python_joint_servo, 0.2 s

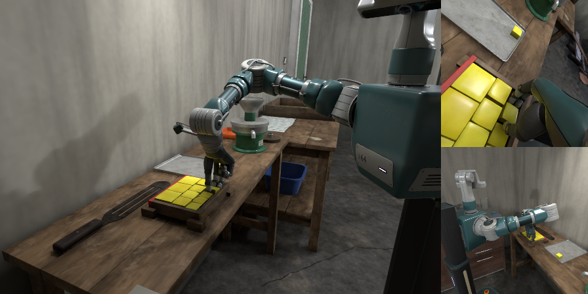R joints 109 45 -121 109 -81 94 -1, 457 -200 55, 10 21 -97, -49 -84 -23, 35, tips 15 21 125, 24 70 126, 6 71 125, -10 41 61, -21 40 55. Torso joints 602. Base. Camera 479 551 418, -6 -95 -30, -100 6 0
arm.servo_j([1.910, 0.785, -2.104, 1.909, -1.422, 1.636, -0.017])
arm.gripper.move(0.035)
arm.move_thumb(0.015, 0.021, 0.125)
arm.move_index(0.024, 0.070, 0.126)
arm.move_middle(0.006, 0.071, 0.125)
arm.move_ring(-0.010, 0.041, 0.061)
arm.move_little(-0.021, 0.040, 0.055)
torso.move(0.602)
base.move(0.000, 0.000, 0.000)

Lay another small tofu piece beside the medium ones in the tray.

arm.gripper.move(0.040)
arm.move_thumb(0.015, 0.019, 0.125)
arm.move_index(0.024, 0.073, 0.126)
arm.move_middle(0.006, 0.073, 0.125)
arm.move_little(-0.021, 0.040, 0.056)
